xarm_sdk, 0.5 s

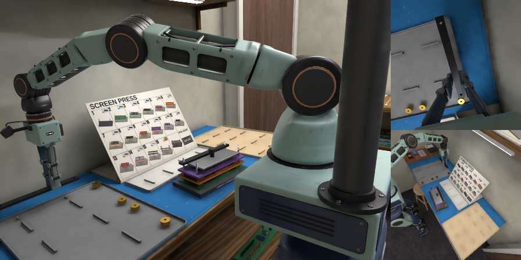R 675 232 78, 0 0 -100, 100 -3 0, 19. Base. Camera -140 562 430, 60 -75 -28, -79 -62 -5
arm.set_servo_cartesian([675.0, 231.6, 77.6, 179.9, -0.2, 88.1])
arm.set_gripper_position(119)
base.move(0.0, 0.0, 0.0)

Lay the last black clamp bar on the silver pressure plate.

arm.set_servo_cartesian([630.1, 180.3, 159.5, 180.2, -0.1, 86.7])
arm.set_gripper_position(0)
base.move(0.0, -0.1, 0.0)
